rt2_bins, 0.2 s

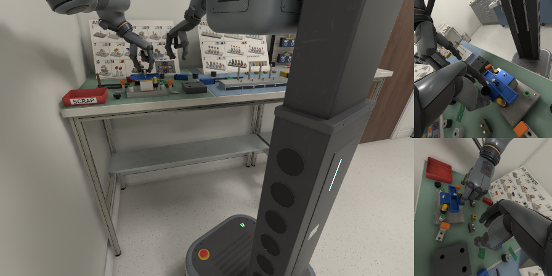R 509 -29 987, 0 1 -100, 88 47 0, 36, tips 17 20 124, 26 73 125, 6 73 125, -13 40 66. L 558 101 942, 0 1 -100, 61 79 0, 11, tips 16 -28 123, 25 -68 125, 6 -44 68, -13 -40 59. Base. Camera -278 454 1104, 68 -55 -48, -63 -78 1

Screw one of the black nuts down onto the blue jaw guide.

0 128 128 128 128 128 128 158 128 128 128 128 128 128 128 128 128 128 128 128 127 129 128 128 129 213 227 128 128 128 128 128 128 128 128 128 128 128 128 128 128 128
